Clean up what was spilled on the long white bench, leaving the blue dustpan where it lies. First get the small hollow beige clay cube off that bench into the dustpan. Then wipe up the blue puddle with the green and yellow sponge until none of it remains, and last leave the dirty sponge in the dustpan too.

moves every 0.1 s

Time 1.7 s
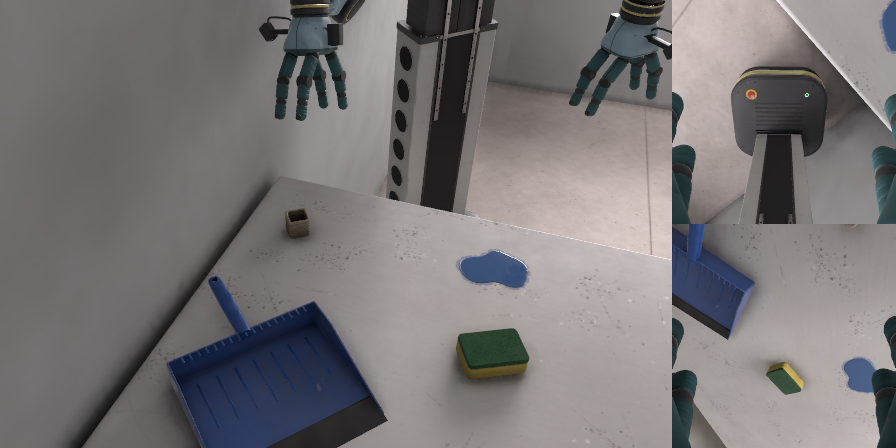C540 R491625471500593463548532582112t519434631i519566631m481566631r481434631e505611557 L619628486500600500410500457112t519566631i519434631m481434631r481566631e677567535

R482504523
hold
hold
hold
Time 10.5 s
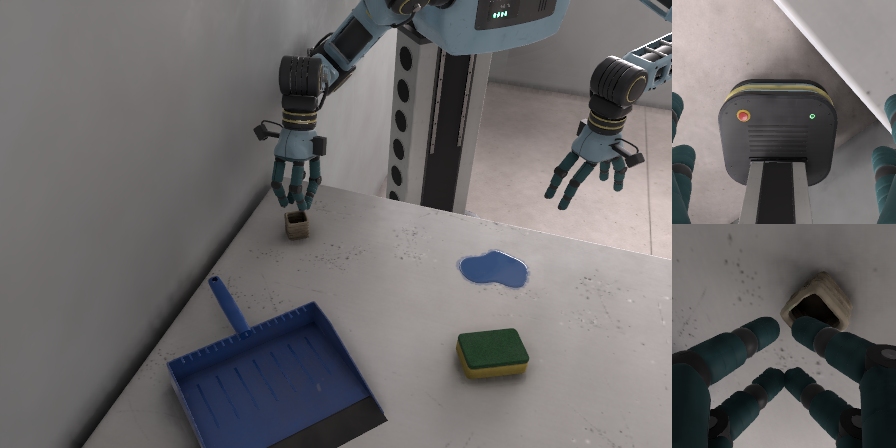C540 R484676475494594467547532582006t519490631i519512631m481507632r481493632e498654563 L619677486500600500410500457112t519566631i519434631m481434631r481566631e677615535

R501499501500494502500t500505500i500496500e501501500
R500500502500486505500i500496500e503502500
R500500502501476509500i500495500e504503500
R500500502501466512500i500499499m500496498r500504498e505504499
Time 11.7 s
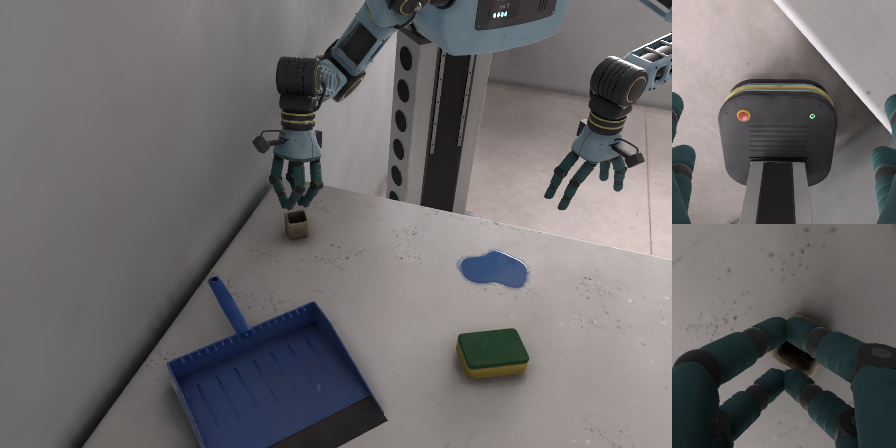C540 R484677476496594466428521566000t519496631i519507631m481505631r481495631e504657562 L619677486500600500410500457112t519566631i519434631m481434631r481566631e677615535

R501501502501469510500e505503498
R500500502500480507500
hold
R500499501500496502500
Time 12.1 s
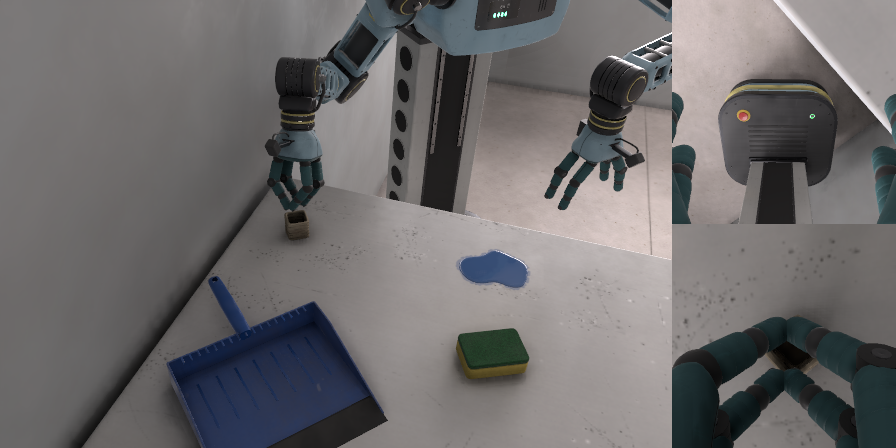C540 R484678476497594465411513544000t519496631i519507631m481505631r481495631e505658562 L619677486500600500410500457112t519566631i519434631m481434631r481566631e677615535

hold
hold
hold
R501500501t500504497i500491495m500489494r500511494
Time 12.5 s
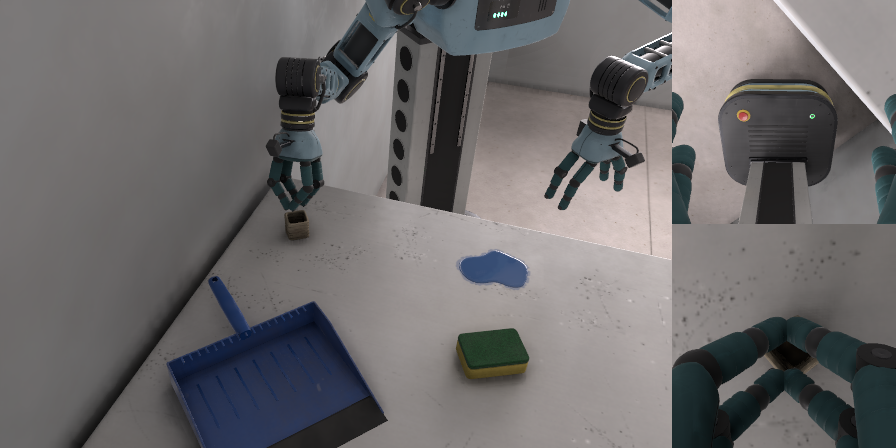C540 R484678476496594466410512543000t519496631i519507631m481505631r481495631e505658562 L619677486500600500410500457112t519566631i519434631m481434631r481566631e677615535

R501502501t500488501i500508500m500508499r500492499e497497503
R500505502t500472501i500525501m500527500r500473500e495494507
R500509503500501499500t500469501i500530501m500532500r500469500e495493509
R500515503t500478499m500525500r500475500
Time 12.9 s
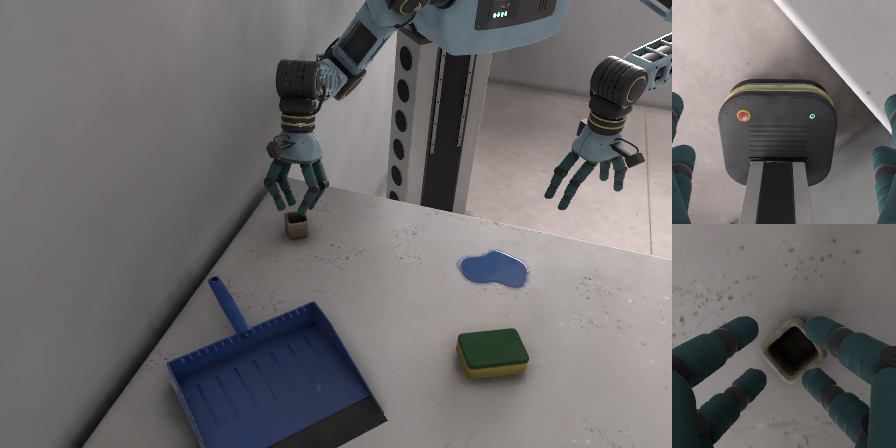C540 R484679476496594466410512543037t519472632i519526632m481525632r481475632e504657564 L619677486500600500410500457112t519566631i519434631m481434631r481566631e677615535

R500521503t500490499
R500524502
R500525502
R500521502i500501500
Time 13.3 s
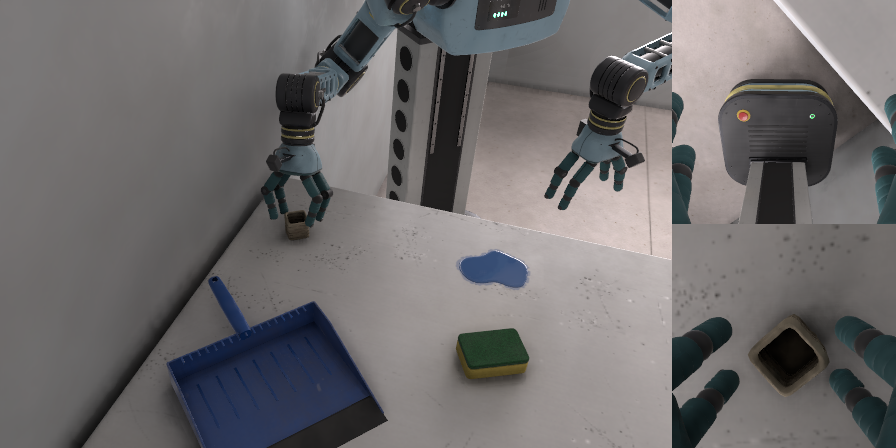C540 R484686477497594466411513543059t519462631i519537631m481538631r481462631e505656566 L619677486500600500410500457112t519566631i519434631m481434631r481566631e677615535

R500515502
R501509501
hold
R501501501500501500500
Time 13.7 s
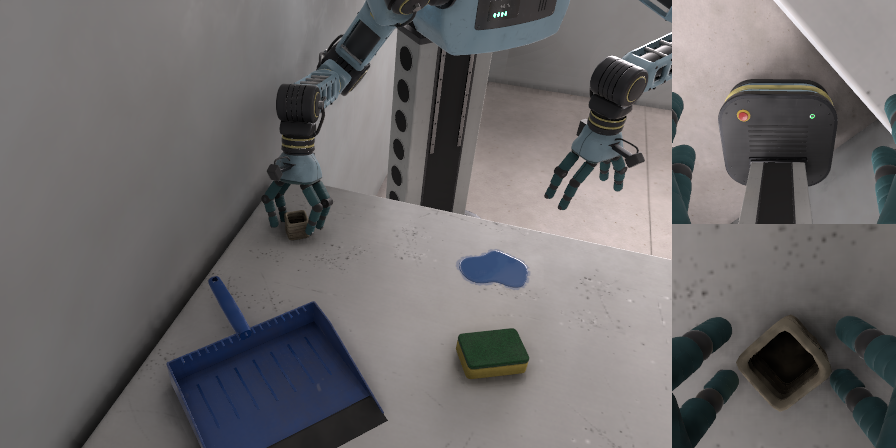C540 R484691477497594466411513543059t519462631i519538631m481538631r481462631e506656567 L619677486500600500410500457112t519566631i519434631m481434631r481566631e677615535

Rt500505500i500495500m500495500r500505500
hold
R500499501t500505500i500495500m500495500r500505500
Rt500505500i500495500m500495500r500505500
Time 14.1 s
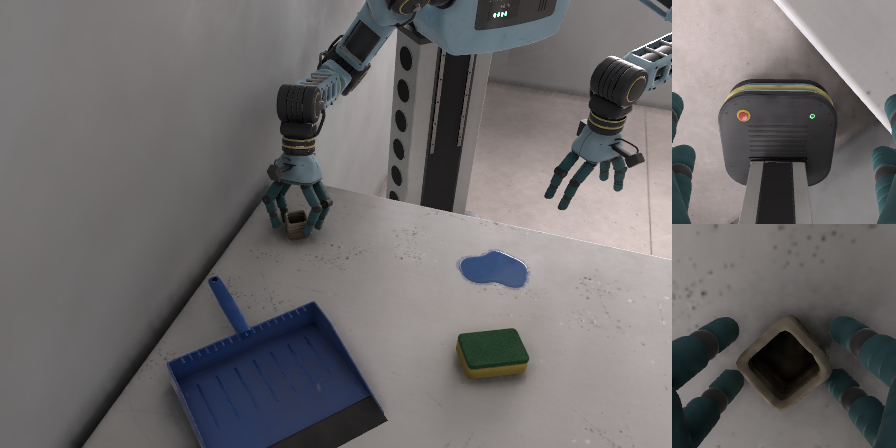C540 R484691477497594466411513544050t519467631i519534631m481534631r481466631e506656567 L619677486500600500410500457112t519566631i519434631m481434631r481566631e677615535

Rt500505500i500495500m500495500r500505500
Rt500505500i500495500m500495500r500505500
Rt500505500i500495500m500495500r500505500
Rt500505500i500495500m500495500r500505500
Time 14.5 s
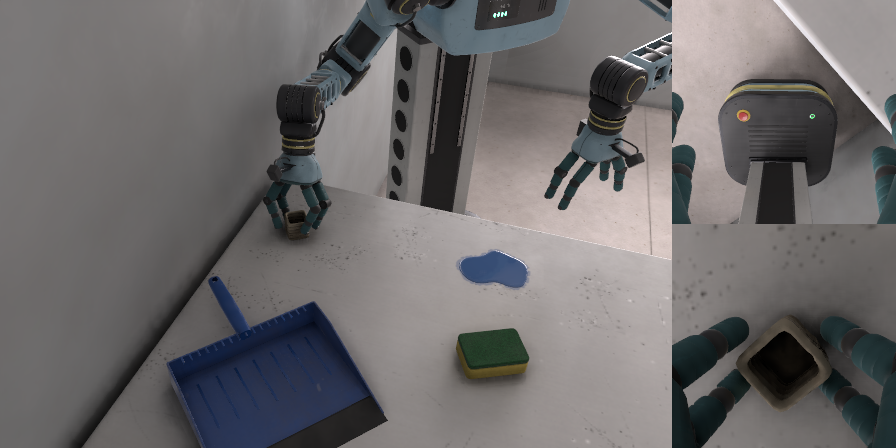C540 R484691477497594466411513544039t519473631i519528631m481528631r481472631e506656567 L619677486500600500410500457112t519566631i519434631m481434631r481566631e677615535

Rt500505500i500495500m500494500r500505500
Rt500505500i500495500m500494500r500505500
Rt500505500i500495500m500494500r500505500
Rt500505500i500495500m500494500r500505500
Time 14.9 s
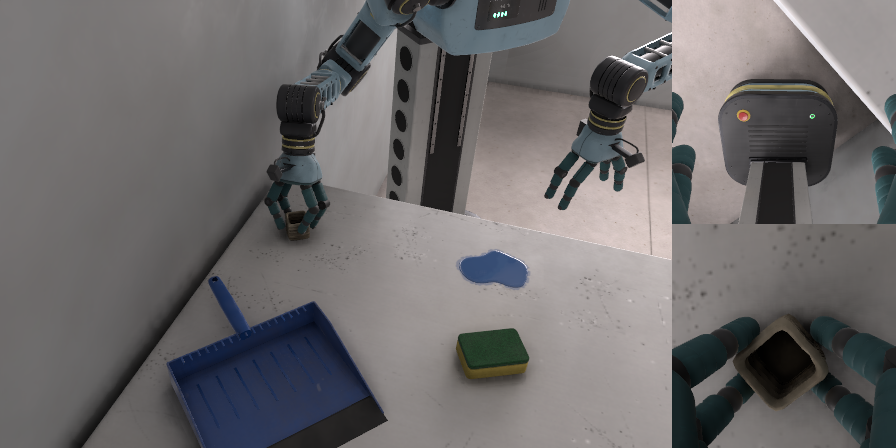C540 R484691477497594466411513544027t519479631i519522631m481522631r481477631e506656567 L619677486500600500410500457112t519566631i519434631m481434631r481566631e677615535

Rt500500499i500495500m500499500r500505500
Rt500499500i500495500r500501500
Ri500495500
Rt500502500i500497499m500495499r500505499
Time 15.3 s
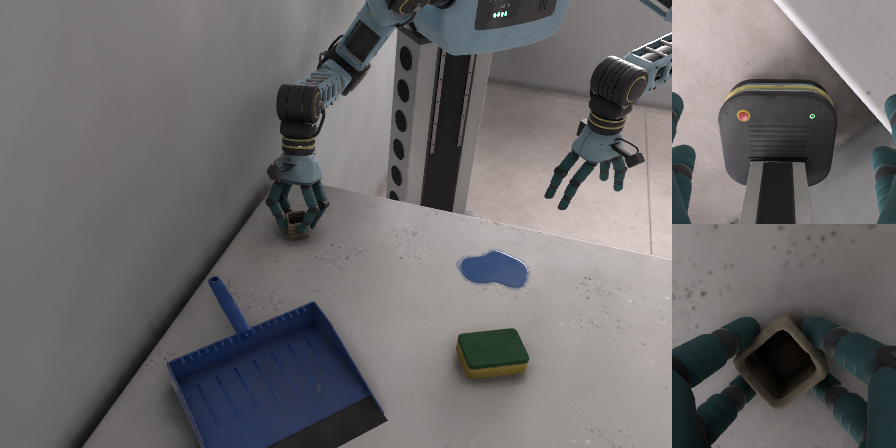C540 R484691477497594466411513544023t519479631i519518632m481522632r481478632e506656567 L619677486500600500410500457112t519566631i519434631m481434631r481566631e677615535

Rt500507498i500493497m500489497r500511497
Rt500509497i500490496m500486496r500515495
Ri500490496
Rt500506498e511507495
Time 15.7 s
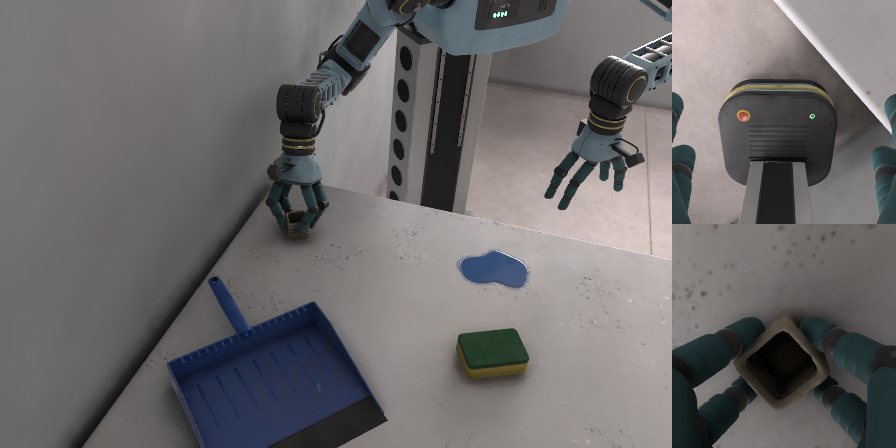C540 R484691477497594466411513544019t519482630i519517631m481521631r481481631e506656567 L619677486500600500410500457112t519566631i519434631m481434631r481566631e677615535

Re527517486
Re542525476
Ri500489496m500487495e550527468
Rt500507498i500487496m500485495r500515495e553524463
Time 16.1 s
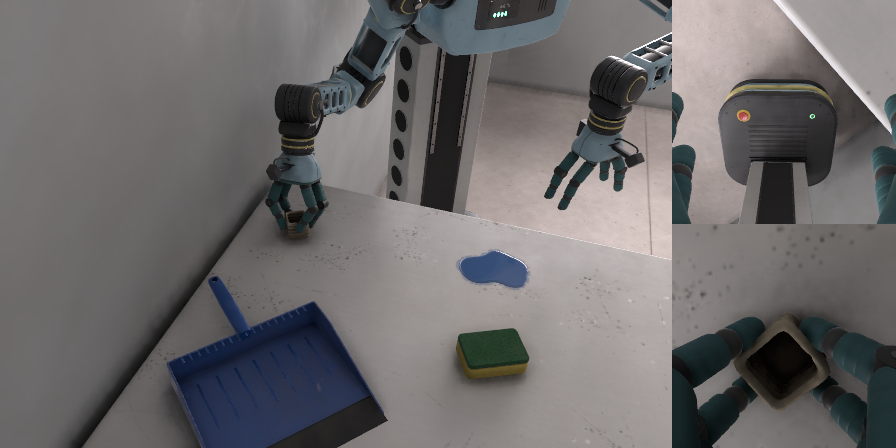C540 R484690477497594465411513544019t519482630i519517631m481520631r481481631e517663562 L619677486500600500410500457112t519566631i519434631m481434631r481566631e677615535

Rt500508498i500486495m500484494r500517494e552519459
Rt500509497i500485494m500483493e550514456
Rm500483494e540508463
hold
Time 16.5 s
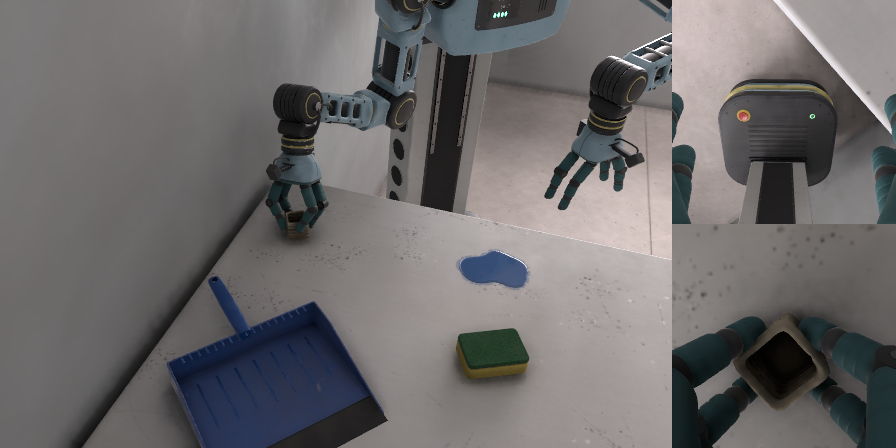C540 R484691477497594465411513544018t519482630i519516631m481520631r481481631e532668549 L619677486500600500410500457112t519566631i519434631m481434631r481566631e677615535

hold
Rt499506498i500488496m500486496r500515495
Rt499505499i500491497m500489497r500512496
hold
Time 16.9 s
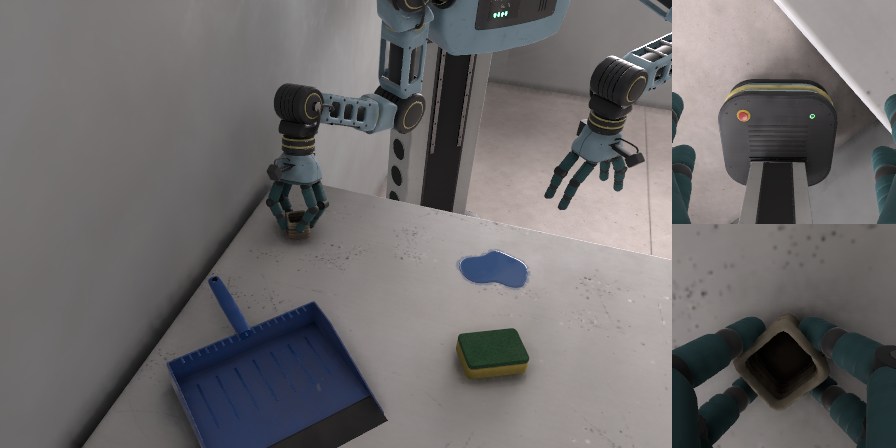C540 R484691477497594466411513544018t519482630i519516631m481520631r481481631e535668546 L619677486500600500410500457112t519566631i519434631m481434631r481566631e677615535

Rm500488496
R500497501
R500492500
R501485495e486500500
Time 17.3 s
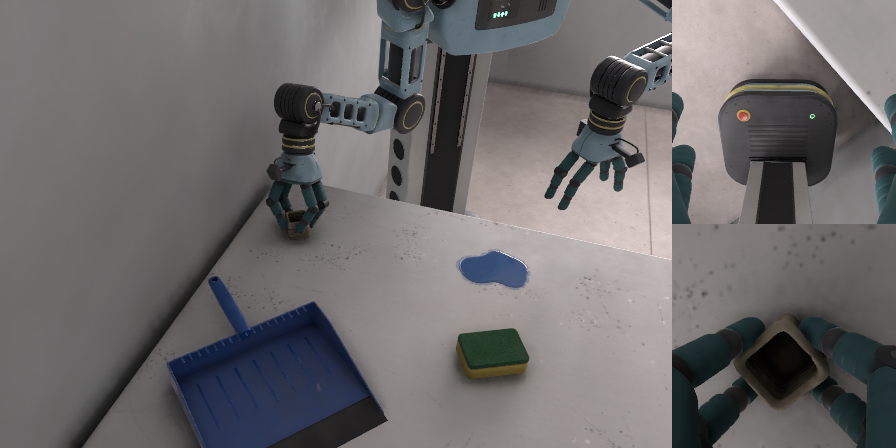C540 R484690477497594466411513544019t519482631i519516631m481520631r481481631e535668546 L619677486500600500410500457112t519566631i519434631m481434631r481566631e677615535

R504477486e474500498
R506472476e463499494
R508471466e456497487
R509474464e458495483
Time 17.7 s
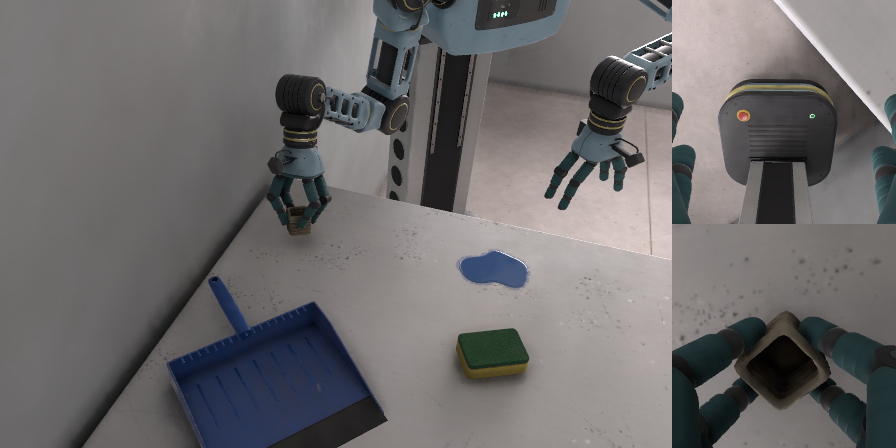C540 R485682470496594466411512544018t519482630i519516631m481519631r481481631e525668544 L619677486500600500410500457112t519566631i519434631m481434631r481566631e677615535

R508480470t500506498i500488496m500488496r500514495e466494484
R506486480t500507497i500487494m500487495r500516494e478496489
Rt500508497i500485494m500485494r500517493
Rt500506498i500488495m500488496r500515495
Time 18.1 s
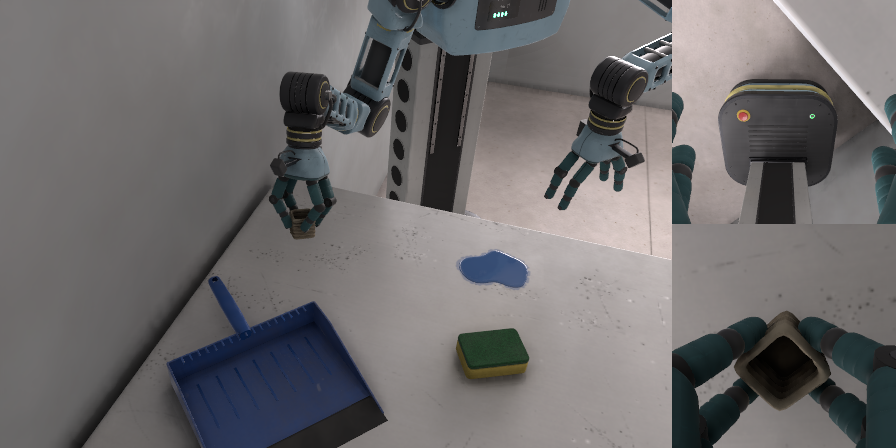C540 R487677462496594466411512544017t519483630i519516630m481518631r481481631e516666540 L619677486500600500410500457112t519566631i519434631m481434631r481566631e677615535

Rt499504499i500491497m500491497r500511496
hold
Rr500512496
R501499500
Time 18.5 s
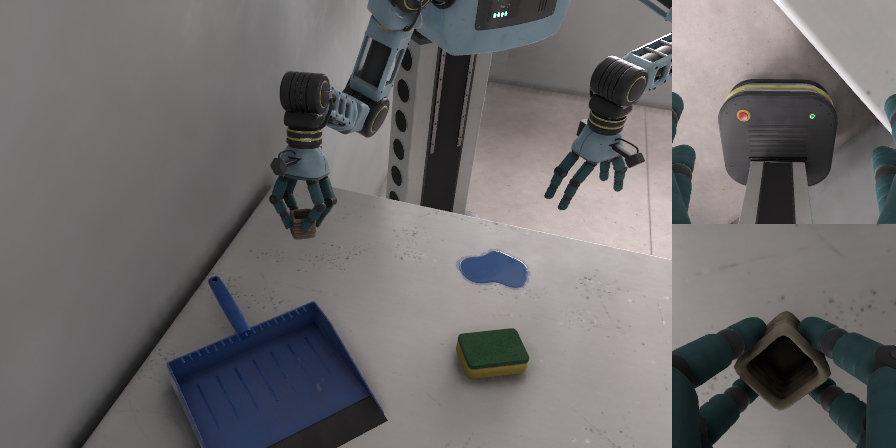C540 R487677462497594466411513544017t519483630i519516631m481519631r481481631e516666540 L619677486500600500410500457112t519566631i519434631m481434631r481566631e677615535

R502498495e493498499
R504498488e485496497
R508496475500502500500e473491490
R513495461500503500500e463486480
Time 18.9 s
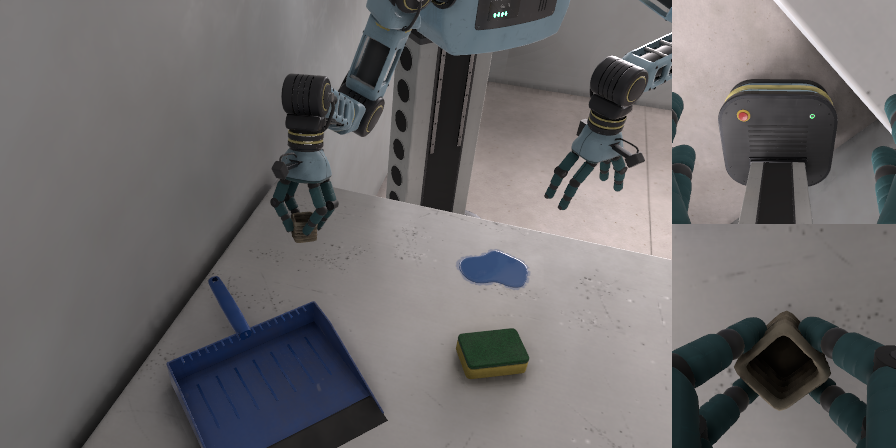C540 R488677458496594466411513545017t519483630i519516631m481519631r481481631e512665539 L619677486500600500410500457112t519566631i519434631m481434631r481566631e677615535

R516493447499504500500t500506498i500489496m500489496r500514495e457479468
R518492438499505500500i500487495m500487496r500516495e455473458
R519492433499506500500t500508497i500485494m500485495r500517494e458467450
R519493431499507500500e463461445
